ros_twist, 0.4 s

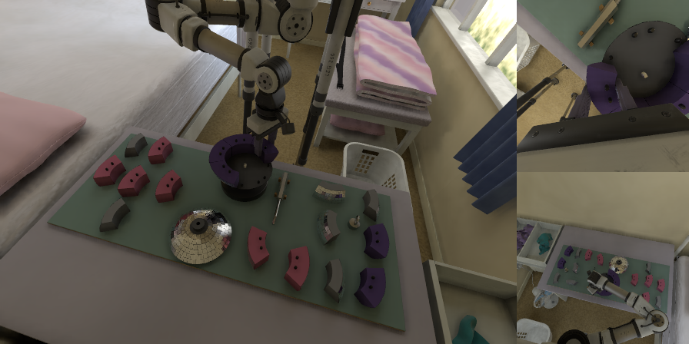R 564 16 114, 0 0 -100, 86 -51 0, 42. Base. Camera 1069 97 604, -64 -12 -76, -26 96 7

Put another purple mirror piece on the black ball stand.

twist: {linear: {x: 0.000, y: 0.000, z: 0.003}, angular: {x: 0.00, y: 0.00, z: 0.00}}
gripper: {position: 0.068}
cmd_vel: {linear: {x: 0.000, y: 0.000}, angular: {z: 0.000}}
